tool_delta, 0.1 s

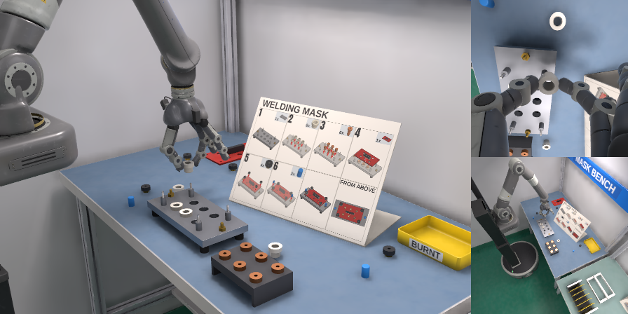R -143 549 1425, 1 100 1, 80 -1 60, 26, tips 0 -27 175, 30 103 173, 0 22 178, -30 99 175. Base. Camera 685, -1 36 93, 100 3 0

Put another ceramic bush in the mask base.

R452475500501499496485t500512496i500499500m500481493r500499500 B500500500
